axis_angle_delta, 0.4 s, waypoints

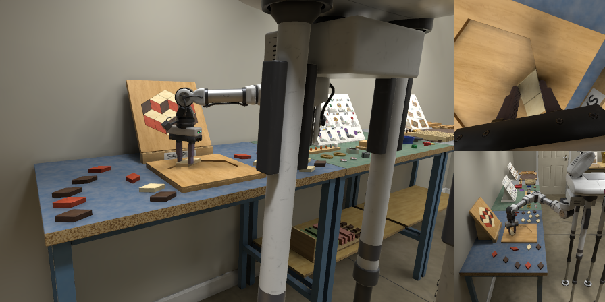R 718 41 34, 0 0 -100, 87 50 0, 37. Base. Camera -232 492 300, 81 -54 -21, -55 -84 2

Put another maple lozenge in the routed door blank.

position: 0.0 0.0 0.8; rotation: 0.01 0.16 0.99 0.9; gripper: 5.2
base: 0.0 0.0 0.0
